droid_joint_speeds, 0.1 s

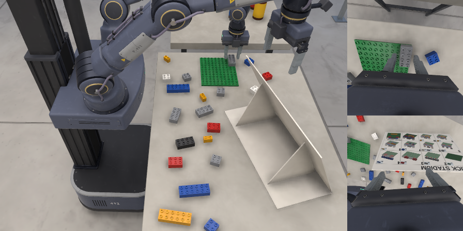R joints -13 47 -11 32 -12 103 159, 609 -213 345, 0 0 -100, 40 -91 0, 110. L joints 5 52 8 80 -34 53 -67, 562 201 40, 0 1 -100, 100 2 0, 45. Torso joints 455. Base. Camera 328 -894 851, -2 67 -75, 100 3 0

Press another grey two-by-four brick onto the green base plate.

[0.00, 0.00, 0.00, -0.01, 0.00, 0.00, 0.00, 0.00, 0.03, -0.48, -0.04, 0.43, 0.10, 0.01, 0.23, 0.56, 0.000, 0.000, 0.000, 0.00]
